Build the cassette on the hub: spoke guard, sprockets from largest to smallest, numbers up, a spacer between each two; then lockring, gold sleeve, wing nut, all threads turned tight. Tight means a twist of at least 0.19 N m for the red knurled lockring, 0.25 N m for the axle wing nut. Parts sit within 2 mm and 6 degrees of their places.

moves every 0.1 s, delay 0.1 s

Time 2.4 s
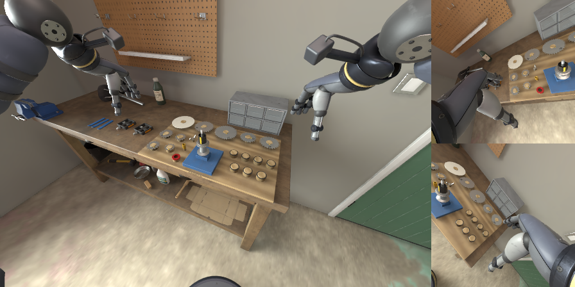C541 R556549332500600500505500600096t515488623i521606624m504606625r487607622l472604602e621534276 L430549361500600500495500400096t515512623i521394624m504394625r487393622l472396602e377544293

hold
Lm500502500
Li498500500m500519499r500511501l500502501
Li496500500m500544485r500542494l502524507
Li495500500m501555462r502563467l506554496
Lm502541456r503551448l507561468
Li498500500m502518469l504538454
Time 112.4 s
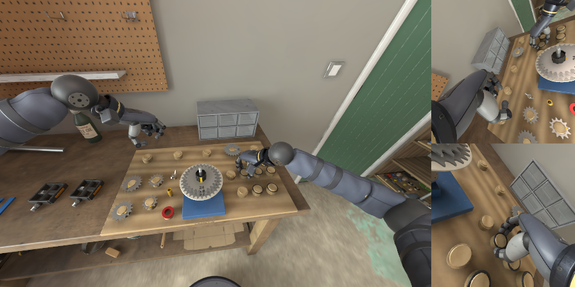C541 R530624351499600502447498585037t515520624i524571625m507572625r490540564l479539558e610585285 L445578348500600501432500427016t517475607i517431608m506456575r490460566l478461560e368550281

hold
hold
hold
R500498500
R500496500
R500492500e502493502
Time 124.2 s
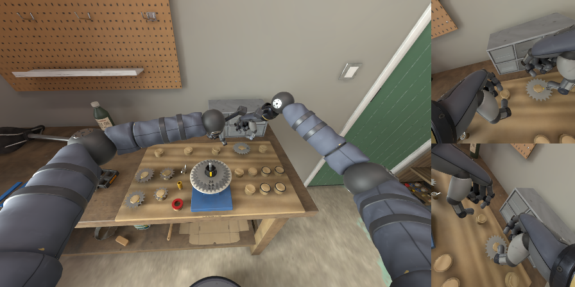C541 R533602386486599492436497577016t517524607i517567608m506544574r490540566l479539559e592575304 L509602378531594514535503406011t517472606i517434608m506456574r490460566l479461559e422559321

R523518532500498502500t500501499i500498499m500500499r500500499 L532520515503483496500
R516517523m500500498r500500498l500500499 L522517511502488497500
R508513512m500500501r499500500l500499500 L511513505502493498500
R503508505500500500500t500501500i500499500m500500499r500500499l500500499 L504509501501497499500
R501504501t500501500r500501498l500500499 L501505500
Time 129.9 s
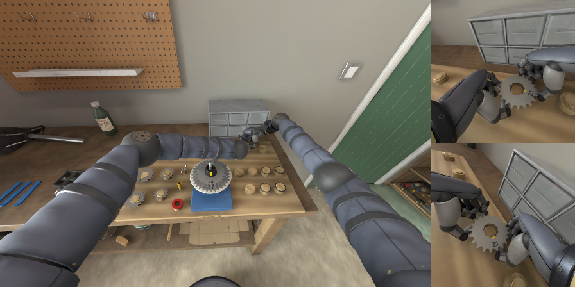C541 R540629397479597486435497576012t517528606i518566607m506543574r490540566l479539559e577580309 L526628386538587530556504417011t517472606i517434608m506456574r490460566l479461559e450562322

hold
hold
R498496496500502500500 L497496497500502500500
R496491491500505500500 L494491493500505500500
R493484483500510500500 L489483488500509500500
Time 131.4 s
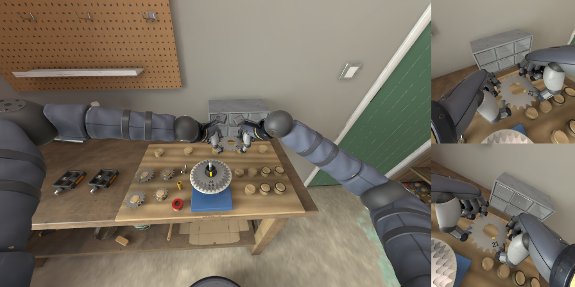C541 R522596360474596505501495600012t517528606i518566607m506543574r490540566l479539559e601581296 L505595361549587498489504401011t517472606i517434608m506456574r490460566l479461559e406537314

R478472462499520500500e473484523 L482473476499521500500
R478479462499520500500e472476524 L483479476499521500500
R477486462499520499500e470467525 L484486477500521500500
R476492463498520499500e468458524 L484493476500521500500
R476497463498520500500e468442521 L485498476499521500500
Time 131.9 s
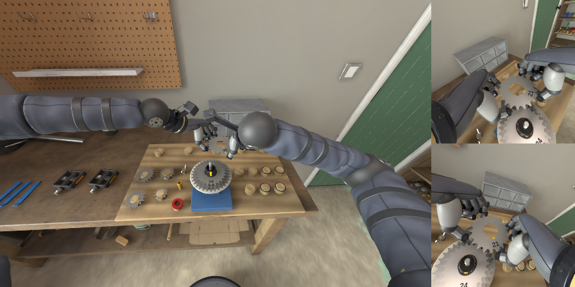C541 R510584340477596515538495592012t517528606i518566607m506543574r490540566l479539559e589570307 L495583348544588480453504412011t517472606i517434608m506456574r490460566l479461559e391530303

R480501467499518499500e468434514 L487500479499519500500
R484502473499515498500e467441508 L489502482500516500500
R489505481499511499500e473461504 L493506487500511500500
R493510488499507500500e483480502 L496512491499507500500
R497515494e491487500 L498516497
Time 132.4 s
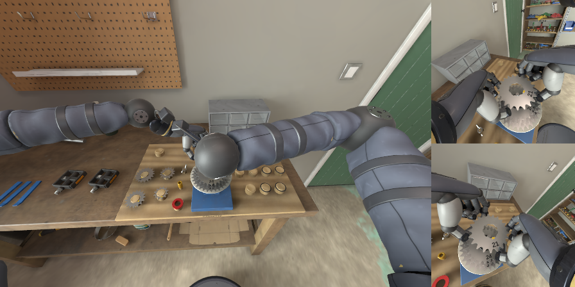C541 R502586327482596520562495578012t517528606i518566607m506543574r490540566l479539559e573543314 L489585337537587468430504429011t517472606i517434608m506456574r490460566l479461559e383539299

R500519498e496490499 L500519500
R501519500e496491498 L500519500
R500516500e496489498 L500517500
R500512499e495491498 L500513499
R500508499e497493499 L500508500
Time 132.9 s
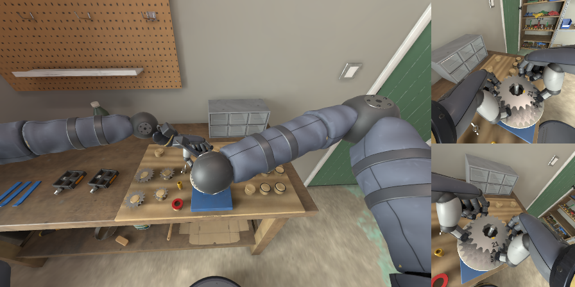C541 R501595326482596520563496578012t517528606i518566607m506543574r490540566l479539559e570537314 L488595337536587467429503430011t517472606i517434608m506456574r490460566l479461559e383543299

Re498495499 L501504500
hold
hold
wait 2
R502501501500501500500 L501501500500501500500
R503503501500502500500 L503503501
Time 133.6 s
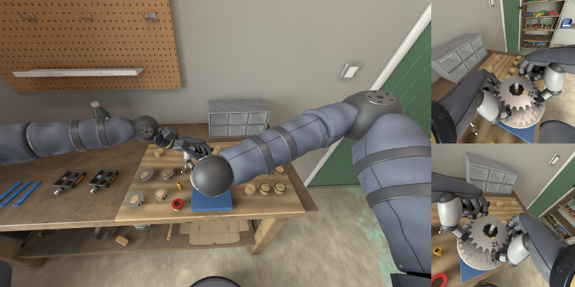C541 R501597325482596520563496578012t517528606i518566607m506543574r490540566l479539559e569535313 L488596337536587467429503430011t517472606i517434608m506456574r490460566l479461559e383544300

R502504500 L503503501
R501503500 L501503500
R500504499 L500504500
R500504499 L500504500
R500503500 L500503500
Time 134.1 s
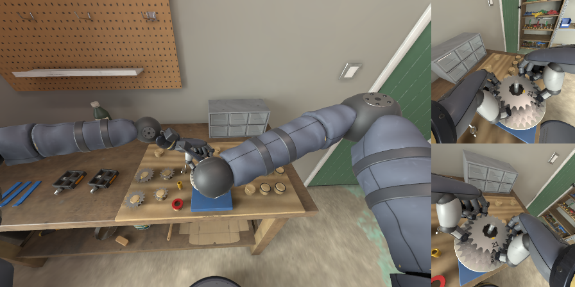C541 R502599326482596520564496577012t517528606i518566607m506543574r490540566l479539559e569536314 L489598337536587467428503431011t517472606i517434608m506456574r490460566l479461559e384545300

hold
hold
hold
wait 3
R502500498 L498499501
R503500497 L497499503
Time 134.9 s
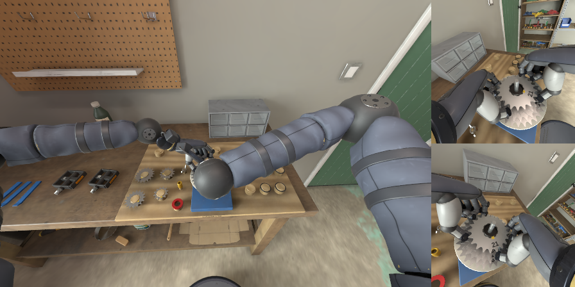C541 R502599326482596520564496577012t517528606i518566607m506543574r490540566l479539559e569536314 L489599337536587467428503431011t517472606i517434608m506456574r490460566l479461559e384545301

R505500496 L496500504
R505499496 L495500504
R505499496 L495500505
R505498495 L496498505
R506490495e504485495 L496490505
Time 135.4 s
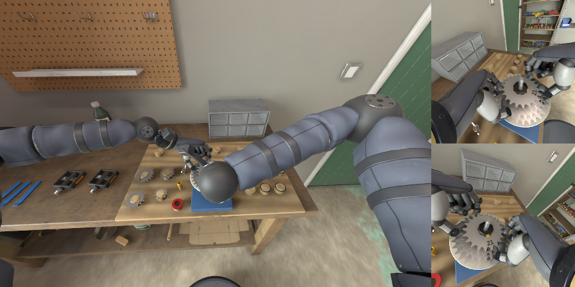C541 R504599324482596520564496577012t517528606i518566607m506543574r490540566l479539559e571536313 L487599339536587467428503431011t517472606i517434608m506456574r490460566l479461559e383547300

R507479495e505469490 L495480505
R509469493e508458484 L493470507
R509464491e511461482 L491465508
R508468493e511473485 L492468507
R506477496e508479487 L495477505
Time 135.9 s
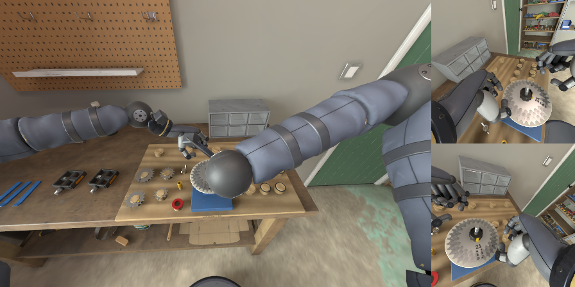C541 R508587320482596520564496576012t517528606i518566607m506543574r490540566l479539559e575521307 L484587343536587467428504431011t517472606i517434608m506456574r490460566l479461559e382543298

R503488499e503486491 L498488503
hold
R500500500
hold
hold
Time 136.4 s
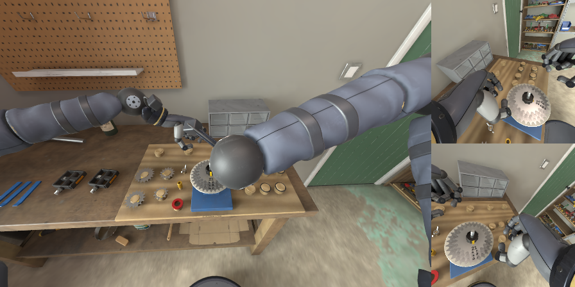C541 R510581319482596520564496577012t517528606i518566607m506543574r490540566l479539559e577515303 L482581344536587467428503431011t517472606i517434608m506456574r490460566l479461559e382541298

Ri500500501
Rt501497505i499504507m500500504 L500500500
Rt501491513i498516515m499504521
Rt500473518i502530516m498525542
Rt496465512i505531509m500548544
Rt500472504i506522501m500557528
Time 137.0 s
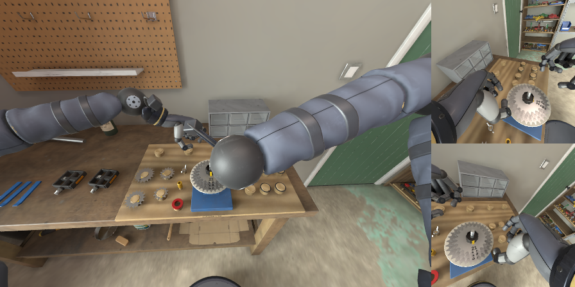C541 R510581319482596520564496577047t518510623i517590625m505555608r490540566l479539559e577515304 L482581345536587467428503431011t517472606i517434608m506456574r490460566l479461559e382541298

Rt499486499i505509499m502540509
Rt500495499m501517501
Rt498497499m501506499
Ri501501500
Lt500501501i500499502m500500501
Rm500501500 Lt501506508i499492510m499499508
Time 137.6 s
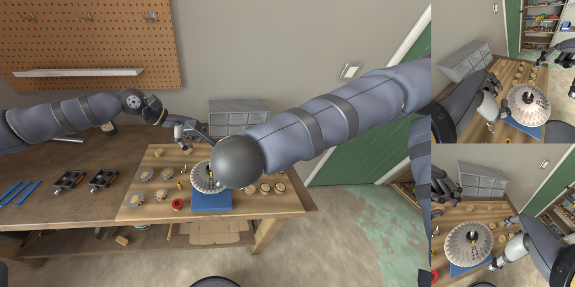C541 R510581319482596520564496577096t515488623i524606624m506606625r490540566l479539559e577515304 L482581345536587467428503431011t517472606i517434608m506456574r490460566l479461559e382541298

Lt501518517i500479517m498492530
Lt499532516i503467514m499464547
Lt499532509i504470505m500442540
Lt498522501i506483500m501454521
Lt498510498i505494499m502473502
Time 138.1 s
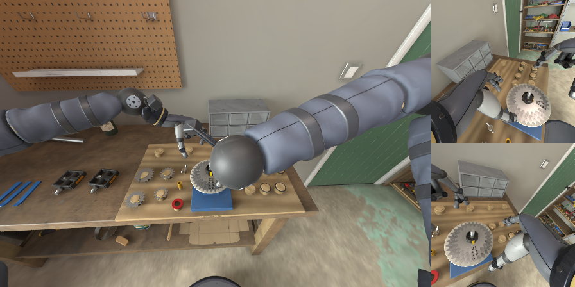C541 R510581319482596520564496577096t515487623i524605625m506606625r490540566l479539559e577515304 L482581345536587467428503431086t517506625i520398625m505413625r490460566l479461559e382541298

Lm501488500
hold
Rt500503501i500497501m500497500 Lm500495500
R504503501499496499500t500511502i500489501m500489500 L496499501502500502500
R509507503499492498500t500512501i500488500m500488500 L490499502504500504500
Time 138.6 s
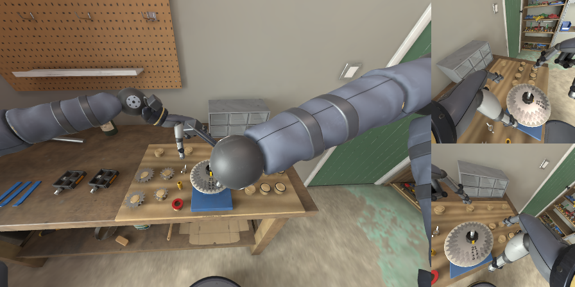C541 R510581319482596520564496577096t515489623i524603625m506605625r490540566l479539559e577515304 L482581345536587467428503431096t515512623i524395624m506394626r490460566l479461559e382541298

R517514507498485497500t500512500i500490499m500488500 L482497504506499507500
R524520510497478496500t500510499i500491499m500488500 L474496506509499510500
R532526512497471495500t500512500i500494500m500488500 L467495508512498514500e490487484
R537531514498466494500t500507500i500493500m500495500 L461495508513497516500e490485482
R539533514498464493500t500506500i500494500m500495500 L462495508513497516500
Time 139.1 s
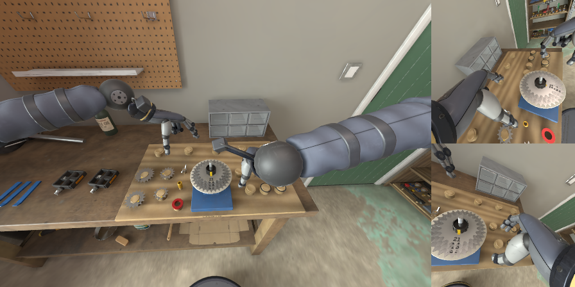C541 R522591324484598508528497596062t515508624i524586625m506585625r490540566l479539559e598524297 L468579349520597484429502429096t515512623i524395624m506393625r490460566l479461559e378537292

R539533514499463492500i500497500m500499500r500500499l500500499e553528455 L467496507511498514500
R537533514501464493500t500501500i500498500r499500500l501500500e541523456 L475497506508499511500
R535532514502466493500t500502500i500498500m500499500r500500499 L483498504505499507500
R530530512502472494500t500501500i500499500r500500501l500500501 L491500502503499504500
R523526509502479496500
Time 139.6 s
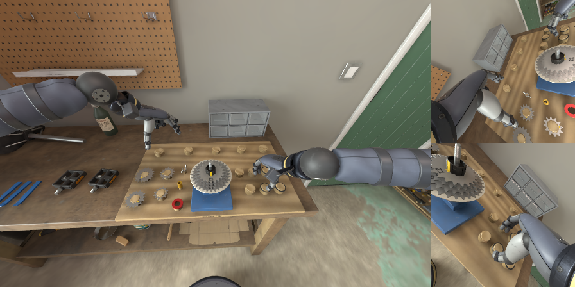C541 R543610330496600500463498593055t515512624i524581625m506582625r490540566l479539559e623538276 L453578353501600500432500427096t515512623i524395624m506393625r490460566l479461559e374534286

R515520505501486498500e507513490
R507513503501493499500e506512494
R503506501r500500499e502508498 L500499500
hold
R500500500500500500500
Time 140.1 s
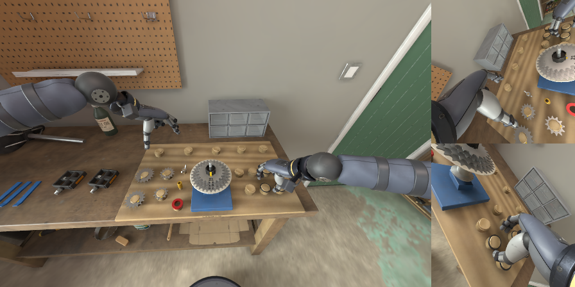C541 R548617332499600502447498585054t515513624i524581625m506582625r490540566l478539560e627544270 L452578353500600501432500427096t515512623i524395624m506393625r490460566l479461559e373534285

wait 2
L500500500
R500501500
R499504499
R498509499500499500500
R498513500
R499514501
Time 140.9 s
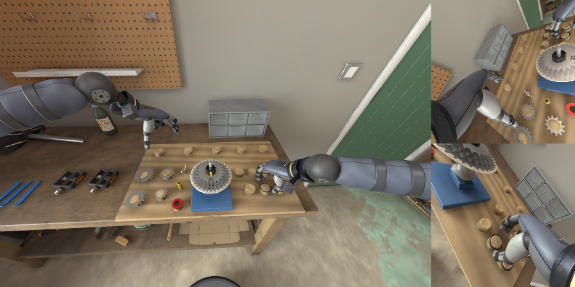C541 R548619332499600502447498585054t515513624i524581625m506582625r490540566l478539560e626545271 L452578353500600501432500427096t515512623i524395624m506393625r490460566l479461559e373534285

R500512500
R500508499
hold
R500501500
Rt500502500i500498500m500498500
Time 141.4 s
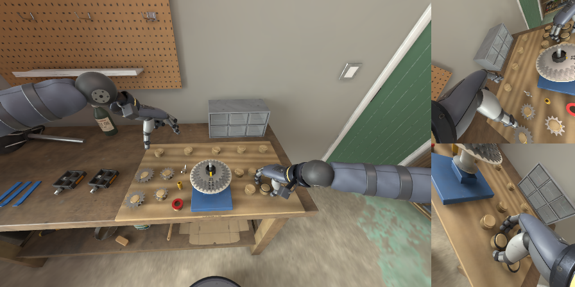C541 R548625332499600502447498585054t515513624i524581625m506582625r490540566l478539560e626548273 L452578353500600501432500427096t515512623i524395624m506393625r490460566l479461559e373534285

Rt500505500i500495500m500495500
hold
Rt500504500i500495500m500495500
Rt500504500i500496500m500495500
Ri500496500m500495500
Rt500503500i500496500m500495500
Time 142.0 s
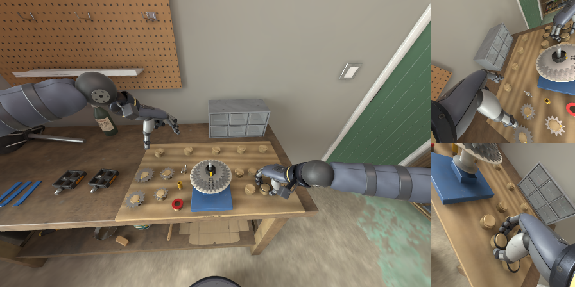C541 R548625332499600502447498585042t515518624i524574625m506575625r490540566l478539560e626548273 L452578353500600501432500427096t515512623i524395624m506393625r490460566l479461559e373534285

Rt500499500i500496500m500495500
Ri500496500m500501500
Rt500503500i499500500m500499500l501500499
Ri500501500r500500498l501500498
Rt500505500
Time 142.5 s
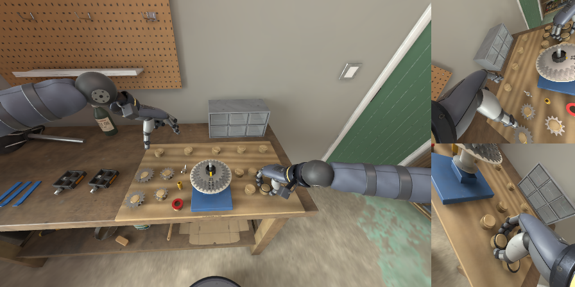C541 R548625332499600502447498585039t515518624i524570625m506572625r490540566l479539560e626548273 L452578353500600501432500427096t515512623i524395624m506393625r490460566l479461559e373534285

Ri500499500m500498500r500500498l500500498
Rm500497499r500501498
Ri500498500
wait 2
R500498500
R500497500
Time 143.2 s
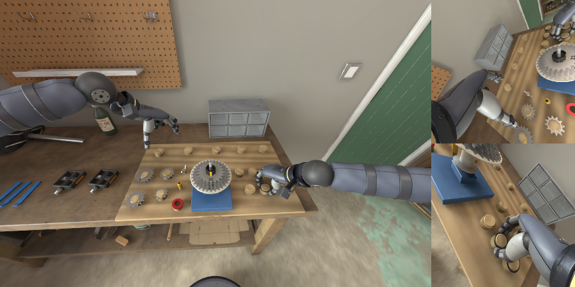C541 R548625332499600502447498585037t515519625i524571626m506572626r490541563l479539557e626548273 L452578353500600501432500427096t515512623i524395624m506393625r490460566l479461559e373534285

R500493500
R500489500
R500491500
hold
R500499500
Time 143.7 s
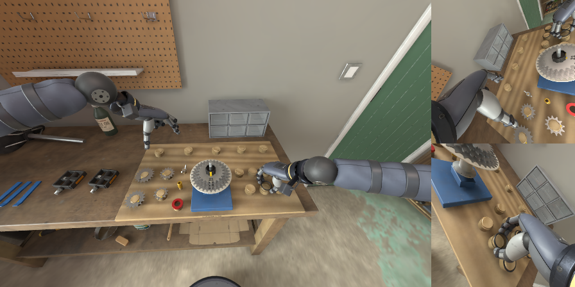C541 R548621332499600502447498585037t515519625i524571626m506572625r490541563l479539557e626547272 L452578353500600501432500427096t515512623i524395624m506393625r490460566l479461559e373534285

hold
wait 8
R497496500
R493490500
R486481499
R478474498e489484514
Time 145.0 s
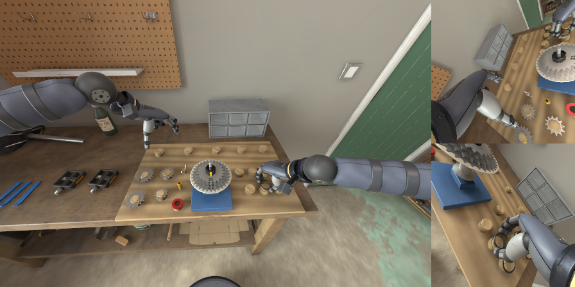C541 R546619332499600502447498585037t515519625i524571626m506572625r490541563l479539557e626546272 L452578353500600501432500427096t515512623i524395624m506393625r490460566l479461559e373534285

R469467498e484478520
R462461499e479475524
R459459498e475473525
R458459498e472470524
R458459498
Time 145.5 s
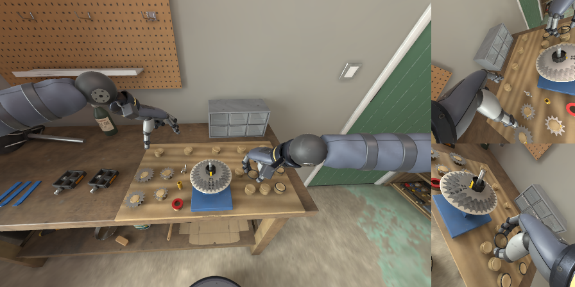C541 R529600332499600502447498585037t515519625i524571626m506572625r490541563l479539557e617534283 L452578353500600501432500427096t515512623i524395624m506393625r490460566l479461559e373534285

R458459498
R459464498
R459473498
R462485498e465483516
R466497498e467488515
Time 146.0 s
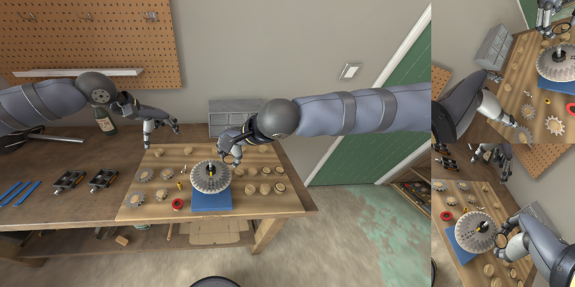C541 R506581331499600502447498585037t515519625i524571626m506572625r490541563l479539557e599520295 L452578353500600501432500427096t515512623i524395624m506393625r490460566l479461559e374534285

R474508499
R483516499
R492519499
R498518500
R500513500
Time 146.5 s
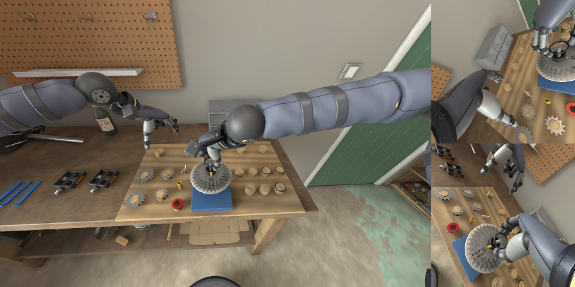C541 R494585331499600501447498585037t515519625i524571626m506572625r490541563l479539557e586519302 L453578353500600501432500427096t515512623i524395624m506393625r490460566l479461559e374534285

R500508500
R500504500
R501501499500501500500
R501500499
hold
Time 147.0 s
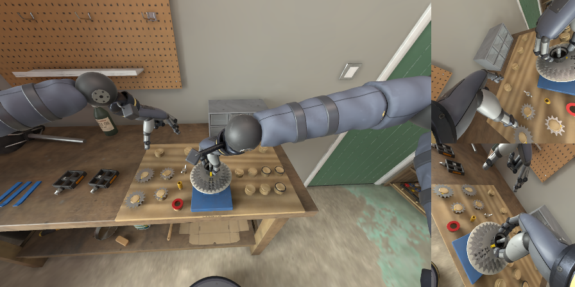C541 R494590331499600502447498585037t515519625i524571626m506572625r490541563l479539557e586521303 L452578353500600501432500427096t515512623i524395624m506393625r490460566l479461559e373534285

hold
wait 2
R500501500 L496506499500502500500t500492501i500503501m500504500
R500503500 L490512498500503500500i500505501m500505500
R500503500 L481522498500505500500m500505500
R499503500 L474531497500507500500i500505500m500505500
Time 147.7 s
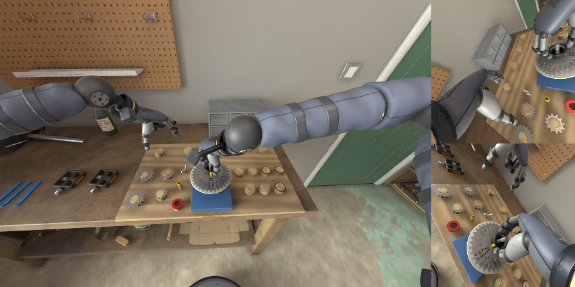C541 R494590331499600502447498585037t515519625i524571626m506572625r490541563l479539557e586522303 L450581353500600501430500428094t515506624i524398625m506396625r490460566l479461559e372536284

R499504500 L467539496500509500500t500497501i500501500m500502500
R500504500 L464544495500510499500t500500501i500502500m500503500
L463546495500510499500
R500501500 L465545495500509500500t500501500
L471540496500508500500
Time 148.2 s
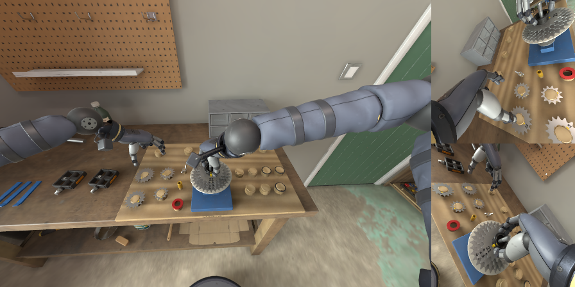C541 R494592331499600502447498585037t515519625i524571626m506572625r490541563l479539557e586523304 L433602351501600501419501441087t515504625i524402626m506402625r490460566l479461559e365548275

L478533497501506500500
L487522498501504500500e500502497
L494513499
L499505500
L500502500
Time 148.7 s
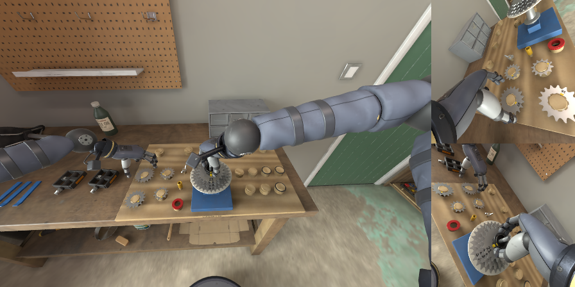C541 R494592331499600502447498585037t515519625i524571626m506571625r490541563l479539557e586523304 L423617350501600501414502449086t515504625i524403626m506402625r490460566l479461559e364552271

hold
L500500500
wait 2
R501502500t501505499m500498500r500500499l500501499 L501504499
R501504499t501506499 L501508499
R500505500i499498499l500501499 L501512499499500501500
